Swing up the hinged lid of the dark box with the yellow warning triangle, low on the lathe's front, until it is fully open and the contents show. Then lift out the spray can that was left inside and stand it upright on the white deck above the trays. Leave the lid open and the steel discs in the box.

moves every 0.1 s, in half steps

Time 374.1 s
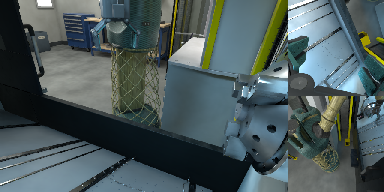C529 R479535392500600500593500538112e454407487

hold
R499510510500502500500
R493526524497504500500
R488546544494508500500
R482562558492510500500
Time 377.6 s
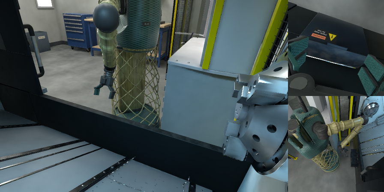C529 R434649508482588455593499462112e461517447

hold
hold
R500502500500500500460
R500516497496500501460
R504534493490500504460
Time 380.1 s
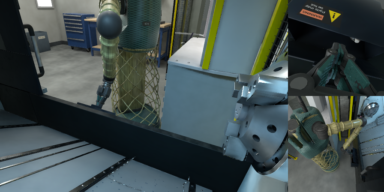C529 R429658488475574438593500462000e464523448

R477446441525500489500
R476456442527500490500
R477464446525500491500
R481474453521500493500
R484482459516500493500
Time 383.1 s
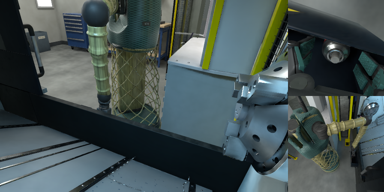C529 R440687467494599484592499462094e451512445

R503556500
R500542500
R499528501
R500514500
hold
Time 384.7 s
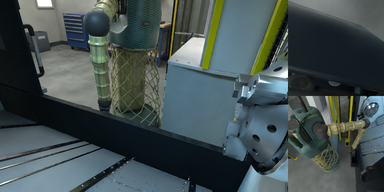C529 R440696467494599484593499462065e451522446

hold
R500478500e506480497
R499450501e506454494
R500420503e500422492
R500400503
R496390504
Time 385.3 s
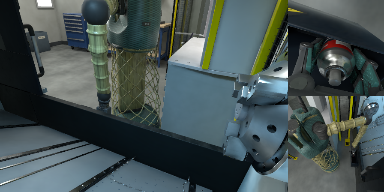C529 R440683467494599484593499462065e451507445

R493390504
R496390504
R501390501
R510390493500496500500
R520392486500490500500
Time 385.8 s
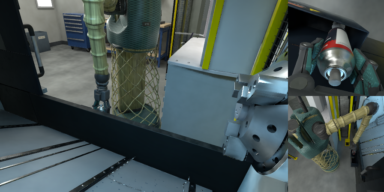C529 R440650468495599484593499463065e449477448

R530400481500478500500
R539412483500468500500
R544426487499464501500
R544438493499462501500
R542448497500462500500
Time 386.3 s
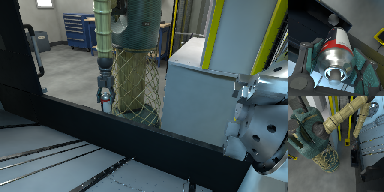C529 R449629464499598482599499487065e459452456

R542452500500462500500
R545454503500462500500
R550452507500462500500
R550454510500462500500
R548454511500462500500
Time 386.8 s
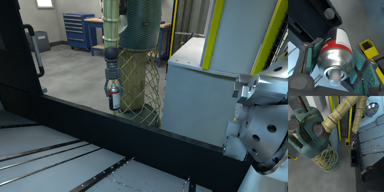C529 R462615465505598483596499527065e468439465

R550454512500462500500
R551454514500462500500
R552454518501462499500
R554454522501462499500
R554456528500462500500
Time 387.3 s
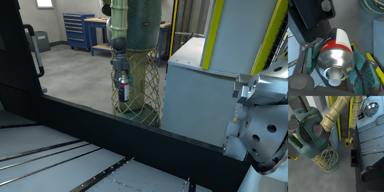C529 R476603469511599487580499559065e474426475

R557456531500462500500
R555456532500462500500
R554456534501462499500
R554456534501462499500
R554458534500462500500
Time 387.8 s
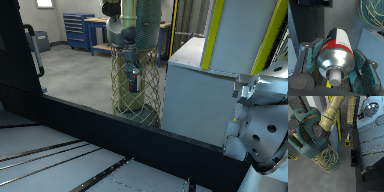C529 R490593477514599491557499582065e480415487

R557458539500462500500
R557458542500462497500
R557456545500462497500
R557454548501462499500
R561454549500462500500
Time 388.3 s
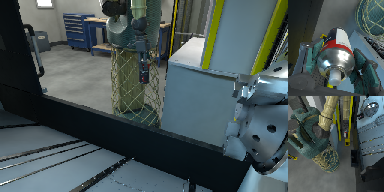C529 R505581488517598496524500597065e481404499

R563456550500462500500
R564460555501462499500
R563462556501462499500
R563462559501462499500
R563462559501462499500
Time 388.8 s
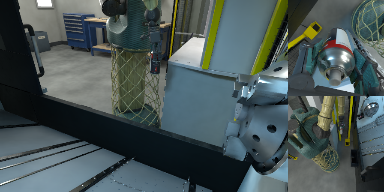C529 R524570504516599503484500599065e480398508

R564464560501462499500
R565464562501462499500
R566462565501462499500e486502483
R564462569501462499500e490508479
R566468570503462497500e503512483
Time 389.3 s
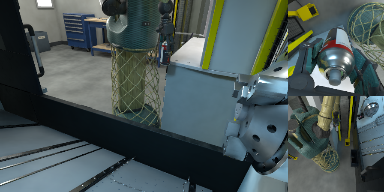C529 R541560522514599508450500587065e478396509

R568472570504462499500e511518483
R568474573503464500500e521520484
R567474577501462499500e531522486
R566478582501462499500e540524488
R568480584501462499500e548528491
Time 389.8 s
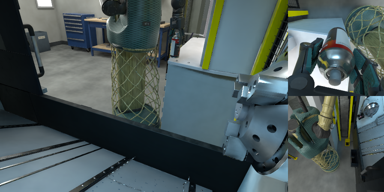C529 R557554540510599513425499566065e486401507

R570486586501462499500
R570490586501462499500
R566494587501464499500
R564498589501464499500
R564506589501464499500
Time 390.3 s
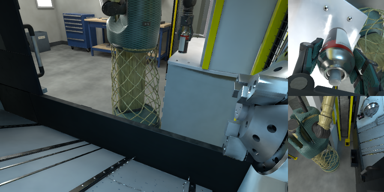C529 R577551566505599516405499532065e504409509

R566516584503466500500e584556509
R557530576503474500500e581576490
R546540562501482499500e572594470
R526542537500490497500e552584464
R507536513e528562469
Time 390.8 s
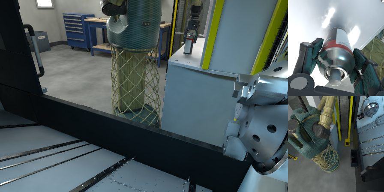C529 R591560584501599517401499510065e524429506

R497520503e511532480
R497506500e503512491
hold
hold
hold
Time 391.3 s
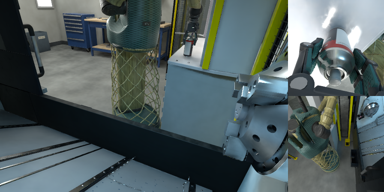C529 R591563584501599517401499510065e526434503

R499502499
R500508500
R501510501
R500510500
R499498501
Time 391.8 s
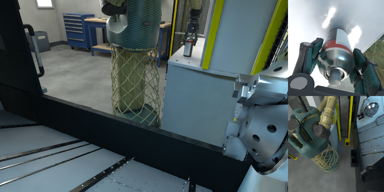C529 R591564584501599517401499510065e526434503

hold
hold
hold
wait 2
R500500500500500500525
hold
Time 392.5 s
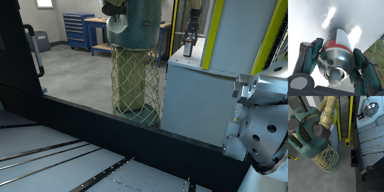C529 R591564585501599517401499510065e526434503

hold
hold
R500490497500500500522
R500474494
R500452492
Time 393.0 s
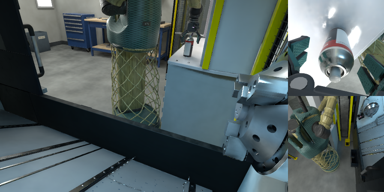C529 R591562584501599517401499510109e525433503

R497434489
R493422487e455476475
R487416485
R473424485
R453440490
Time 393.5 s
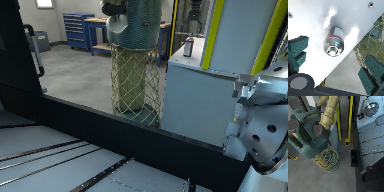C529 R588541580502599517401500511112e512425497

R445460496
R452474498
R467486499
hold
hold
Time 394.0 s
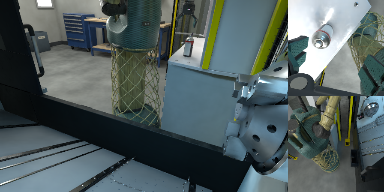C529 R577534579502599517401500511112e502419495

hold
hold
hold
hold
R500500500
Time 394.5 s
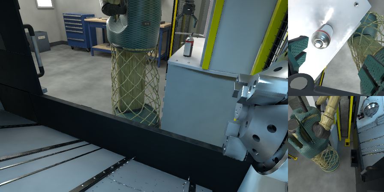C529 R578534579501599517401500510112e502419495

hold
hold
hold
hold
hold
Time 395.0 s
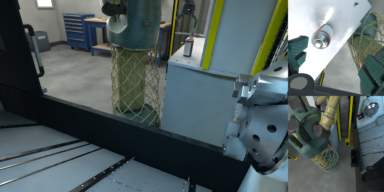C529 R578534579501599517401500510112e502419495

done
